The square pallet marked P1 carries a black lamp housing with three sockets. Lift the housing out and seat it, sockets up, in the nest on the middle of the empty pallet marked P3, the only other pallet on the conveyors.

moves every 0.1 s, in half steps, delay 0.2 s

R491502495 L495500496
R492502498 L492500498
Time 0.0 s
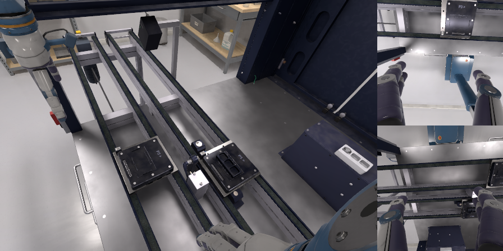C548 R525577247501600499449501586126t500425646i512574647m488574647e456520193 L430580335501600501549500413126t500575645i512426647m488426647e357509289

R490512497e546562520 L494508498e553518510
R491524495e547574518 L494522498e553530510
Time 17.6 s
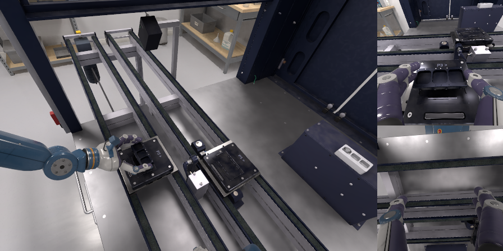C548 R525624247500600499449501586126t500425646i512574647m488574647e457569193 L475638335575546546548510413089t500555646i512454647m488444646e368556287

L492498500t500495500i500499500m500510501
Lt500496500i500497500m500509501
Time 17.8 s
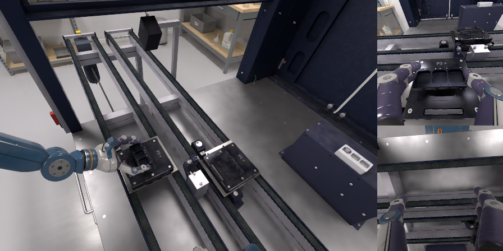C548 R525624247500600499449501586126t500425646i512574647m488574647e457569193 L474638334575547546547510413088t500555645i512455647m488444646e368555287

L494496500t500497500m500508501
Li500497500m500507501
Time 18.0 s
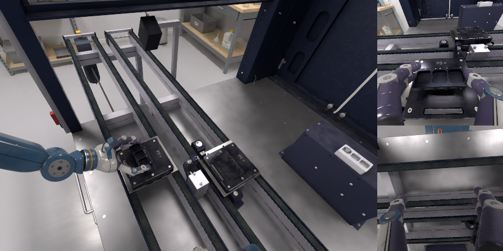C548 R525624247500600499449501586126t500425646i512574647m488574647e457569193 L474639334575547546547510413089t500556645i512454647m488444646e368555287

Li500499500m500508501
L494498500500502500500t500494501i500501500m500510501
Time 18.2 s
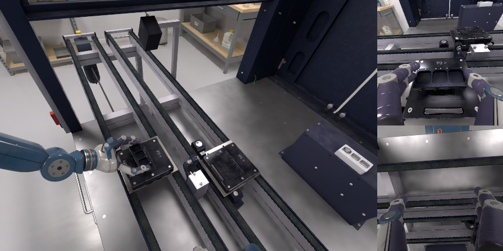C548 R525624247500600499449501586126t500425646i512574647m488574647e457569193 L474638334575547546547510413090t500556645i512452647m488445646e368555287

L494502500t500492501i500502500m500511501
L496504501499500502500t500491501i500503500
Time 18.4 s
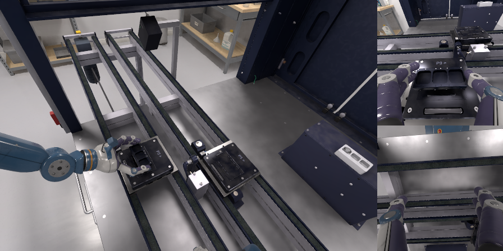C548 R525624247500600499449501586126t500425646i512574647m488574647e457569193 L474639334575547546547510412091t500556645i512452647m488445646e368556287

L496506501499500502500
L496506499499500504500
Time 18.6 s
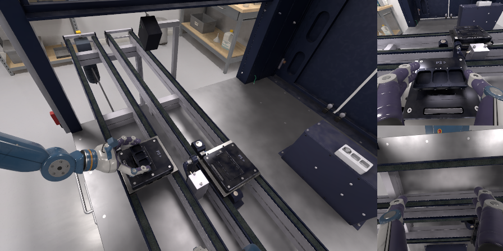C548 R525624247500600499449501586126t500425646i512574647m488574647e457569193 L474640334575548546547511412089t500556646i512454647m488445646e368556287

L496508499
L496506501499500502500t500493500i500500499m500510500
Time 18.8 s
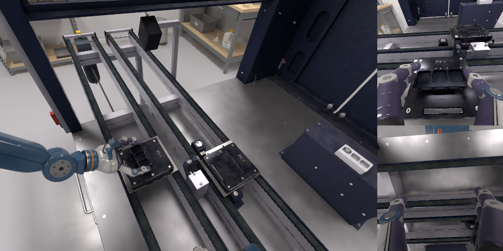C548 R525624247500600499449501586126t500425646i512574647m488574647e457569193 L474641334574549545546511412089t500555646i512455647m488445646e369556287

L494504500499502502500t500494500
L494502500i500498500m500509500
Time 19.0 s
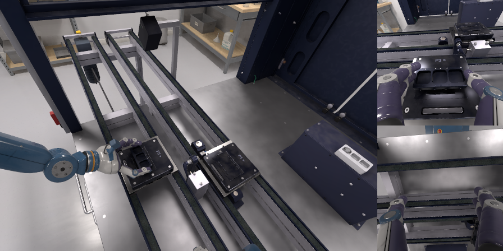C548 R525624247500600499449501586126t500425646i512574647m488574647e457569193 L475642334574549545546511412088t500555646i512455647m488445646e370556287

L494500500t500496500i500497500m500508500
Lm500507501
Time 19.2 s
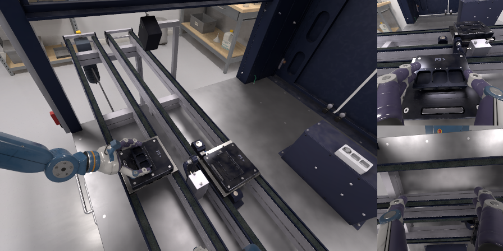C548 R525624247500600499449501586126t500425646i512574647m488574647e457569193 L475642334574550544545511412089t500556645i512455646m488445646e370556288

Lt500497501i500498500
Li500498500
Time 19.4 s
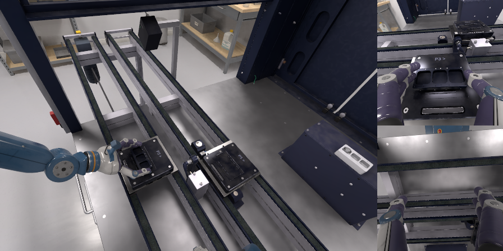C548 R525624247500600499449501586126t500425646i512574647m488574647e457569193 L475643334574550544545511412090t500556645i512453646m488444646e371556288

Lt500496500i500499500
L494498500499498502500t500493500i500501500m500509500
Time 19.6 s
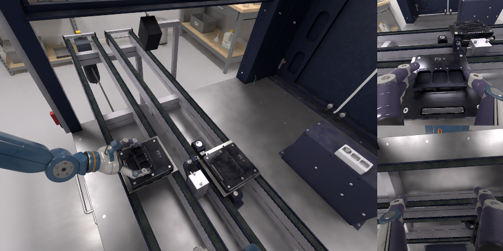C548 R525624247500600499449501586126t500425646i512574647m488574647e457569193 L475643334574550544545511412091t500557645i512452647m488445646e371556288

Lt500491500i500503500m500510500
L496498501t500491501m500511501
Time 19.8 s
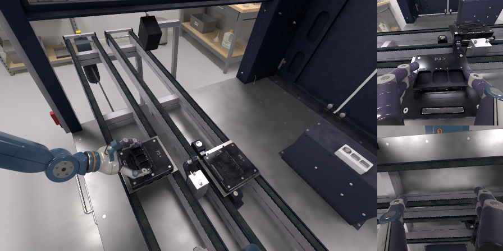C548 R525624247500600499449501586126t500425646i512574647m488574647e457569193 L474643334574550545546511412091t500556645i512452647m488445646e371556287

L493500502m500510501
L493500502t500493501m500509501
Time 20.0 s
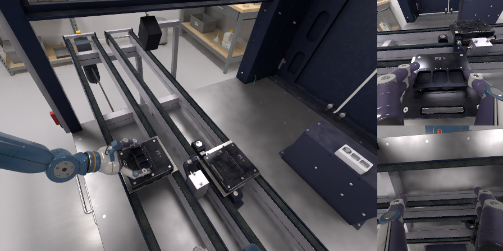C548 R525624247500600499449501586126t500425646i512574647m488574647e457569193 L475643334573551545546511412089t500556645i512454646m488445646e371556287

L493500502t500495500i500499500
L494500500m500509500
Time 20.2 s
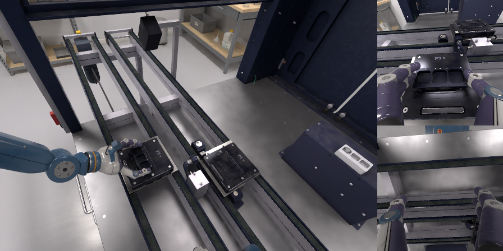C548 R525624247500600499449501586126t500425646i512574647m488574647e457569193 L474643334573551545546511412089t500555645i512454647m488444646e371556287

Lt500496500i500498500
L494498500m500508500
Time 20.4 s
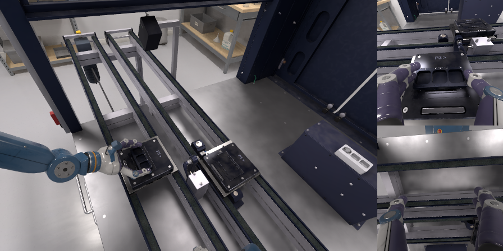C548 R525624247500600499449501586126t500425646i512574647m488574647e457569193 L474644334573551545546511412089t500556645i512454647m488444646e372556288

L496498501t500496501i500498500m500507501
L496498501m500506501
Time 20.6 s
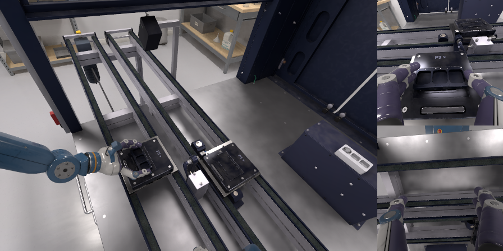C548 R525624247500600499449501586126t500425646i512574647m488574647e457569193 L474644334573551545546511412090t500556645i512453647m488445646e372556288

L494498500
L494498500t500495500i500501500m500508501
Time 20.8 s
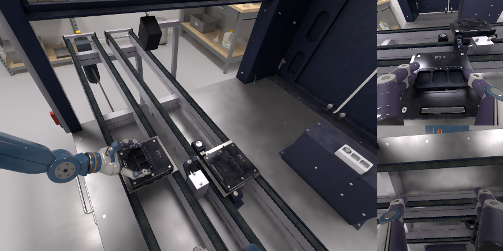C548 R525624247500600499449501586126t500425646i512574647m488574647e457569193 L475644334573551545546511412091t500556645i512452647m488445646e372556288

L494498500t500492500i500502500m500511501
L494498500i500503501
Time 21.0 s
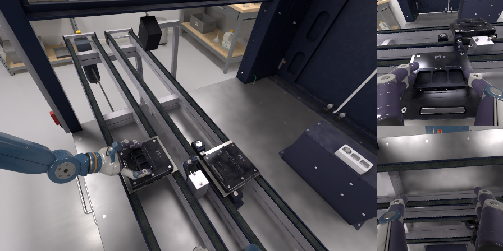C548 R525624247500600499449501586126t500425646i512574647m488574647e457569193 L475645334573551545546511412091t500556645i512452647m488445646e372557288

L494500500m500510501
Li500501500
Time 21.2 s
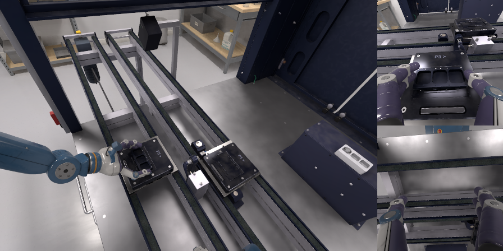C548 R525624247500600499449501586126t500425646i512574647m488574647e457569193 L475645334574551545546511412089t500556645i512454647m488445646e372557288

Lt500493501m500509501
Lt500494501i500499500
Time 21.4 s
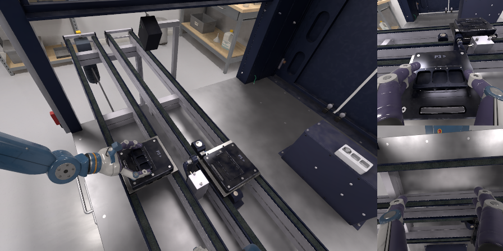C548 R525624247500600499449501586126t500425646i512574647m488574647e457569193 L475645334574551545546511412089t500556645i512455647m488444646e372557288

Lt500495501
Li500498500m500508501
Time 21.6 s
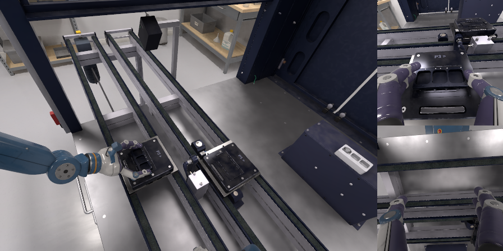C548 R525624247500600499449501586126t500425646i512574647m488574647e457569193 L474645334574551545546511412089t500556645i512454647m488444646e372557288

hold
hold
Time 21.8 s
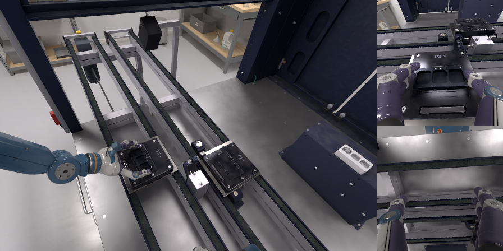C548 R525624247500600499449501586126t500425646i512574647m488574647e457569193 L474645334574551545546511412090t500556645i512454647m488444646e372557288

hold
hold
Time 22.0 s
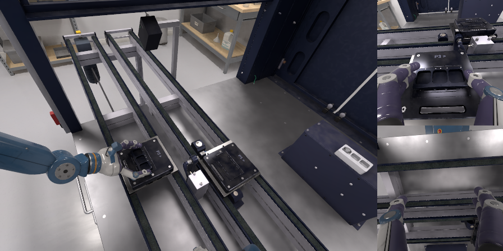C548 R525624247500600499449501586126t500425646i512574647m488574647e457569193 L474645334574551545546511412090t500556645i512453647m488444646e372557288

hold
Lt500497500m500506500
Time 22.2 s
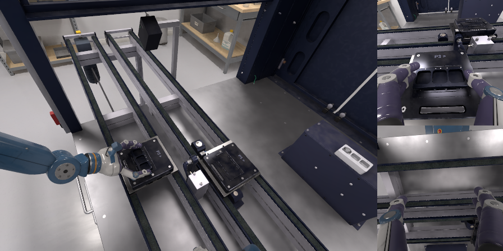C548 R525624247500600499449501586126t500425646i512574647m488574647e457569193 L474645334574551545546511412090t500556645i512453647m488444646e372557288

Lt500499500m500502500
Lt500501500i500499500m500499500
Lt500503500i500496500m500497500
Lt500505500i500493500m500495500
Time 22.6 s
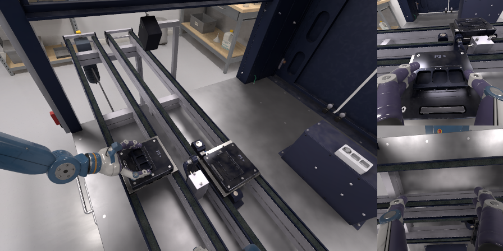C548 R525624247500600499449501586126t500425646i512574647m488574647e457569193 L474645334574551545546511412092t500557645i512452647m488443646e372557288

Lt500514499i500483500m500487500
Lt500512500i500484500m500489501
Lt500507500m500495500
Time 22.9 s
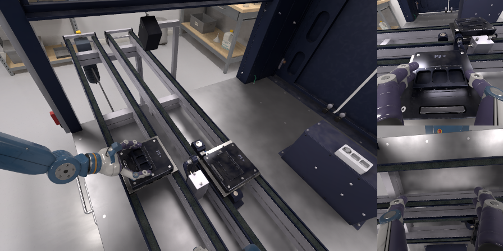C548 R525624247500600499449501586126t500425646i512574647m488574647e457569193 L474645334574551545546511412100t500561645i512447647m488440646e372557288

Li500495499m500501500
Lt500499500
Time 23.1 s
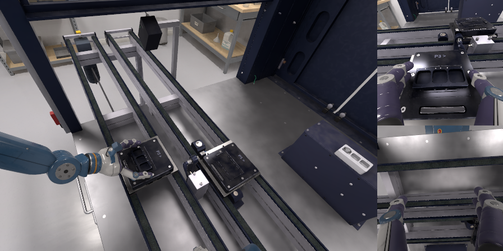C548 R525624247500600499449501586126t500425646i512574647m488574647e457569193 L475645334573551545546511412120t500570645i512436647m488431647e372557288

Lt500498500
hold
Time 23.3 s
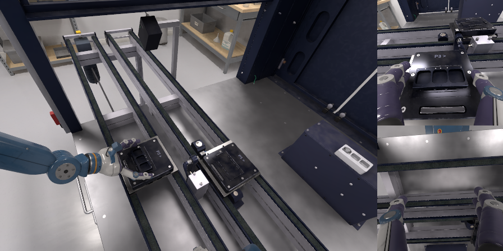C548 R525624247500600499449501586126t500425646i512574647m488574647e457569193 L474645334573551545546511412120t500570645i512433647m488432647e372557288

hold
hold
L494492500t500506500i500493500m500493500
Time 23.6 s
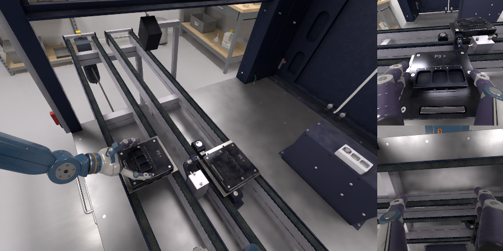C548 R525624247500600499449501586126t500425646i512574647m488574647e457569193 L475645334573551545546511412119t500568645i512433647m488433646e372557288

L494486500t500507500
L493478502
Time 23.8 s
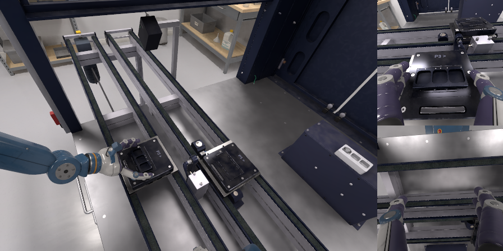C548 R525624247500600499449501586126t500425646i512574647m488574647e457569193 L474645334573551545546511412122t500570645i512430647m488431646e372557288

L493470502
L494464500
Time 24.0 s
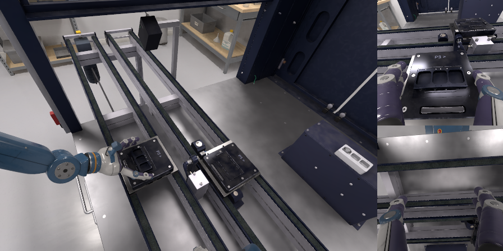C548 R525624247500600499449501586126t500425646i512574647m488574647e457569193 L474643334573551545546511412126t500575645i512426646m488426646e371556287

L496460501
L494456500
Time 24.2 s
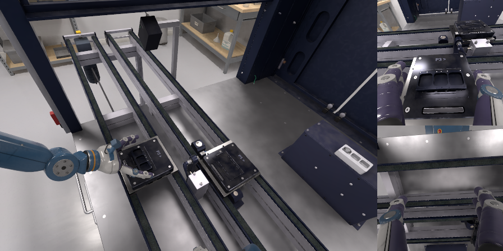C548 R525624247500600499449501586126t500425646i512574647m488574647e457569193 L474640334574551545546511412126t500575645i512425646m488426646e369555286

L494452500
L492450500
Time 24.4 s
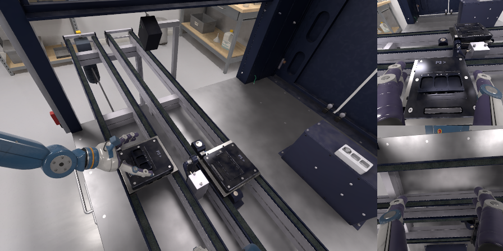C548 R525624247500600499449501586126t500425646i512574647m488574647e457569193 L474636334573551545546511412126t500575645i512426646m488426646e368554284

L493448502
L493452502
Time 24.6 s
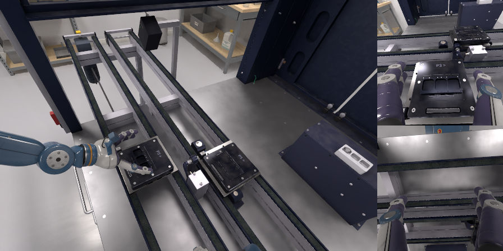C548 R525624247500600499449501586126t500425646i512574647m488574647e457569193 L474630334573551545546511412126t500575645i512426646m488426646e366553282

L495458503
L499464502
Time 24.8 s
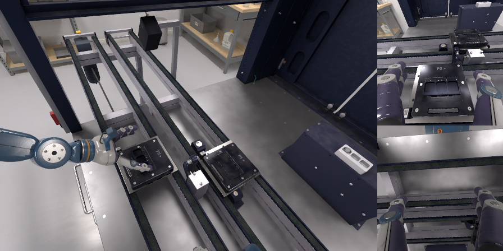C548 R525624247500600499449501586126t500425646i512574647m488574647e457569193 L474627334573551545546511412126t500575645i512426646m488426646e364552280

L499470502
L498476501
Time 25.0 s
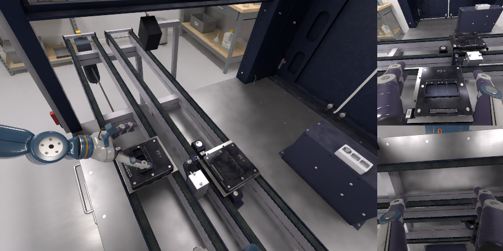C548 R525624247500600499449501586126t500425646i512574647m488574647e457569193 L475624334574551545546511412126t500575645i512426646m488426646e363551278

L496480501
L496482501
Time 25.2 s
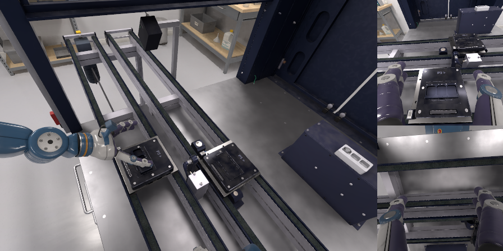C548 R525624247500600499449501586126t500425646i512574647m488574647e457569193 L475622334573551545546511412126t500575645i512426646m488426646e363551278

hold
hold
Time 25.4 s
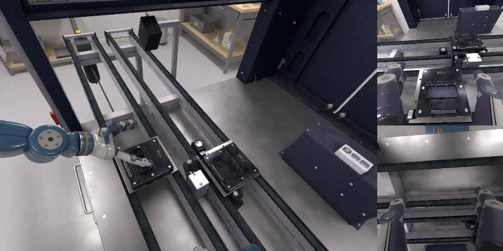C548 R525624247500600499449501586126t500425646i512574647m488574647e457569193 L475622334573552545546511412126t500575645i512426646m488426646e363550277

hold
hold
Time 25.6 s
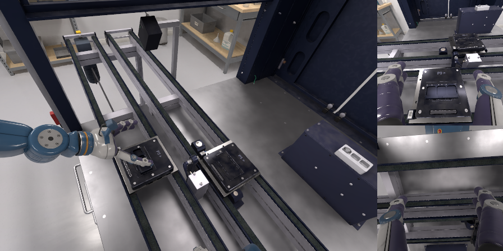C548 R525624247500600499449501586126t500425646i512574647m488574647e457569193 L475622334573552545546511412126t500575645i512426646m488426646e363550277

hold
hold
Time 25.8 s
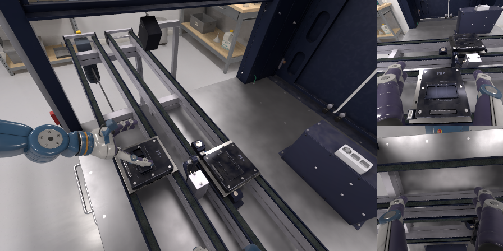C548 R525624247500600499449501586126t500425646i512574647m488574647e457569193 L475622334573552545546511412126t500575645i512426646m488426646e363550277

hold
hold
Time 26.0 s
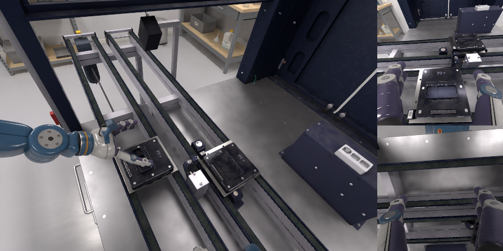C548 R525624247500600499449501586126t500425646i512574647m488574647e457569193 L475622334573552545546511412126t500575645i512426646m488426646e363550277

hold
hold
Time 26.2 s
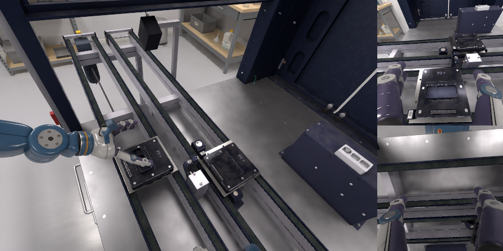C548 R525624247500600499449501586126t500425646i512574647m488574647e457569193 L475622334573552545546511412126t500575645i512426646m488426646e363550277

done
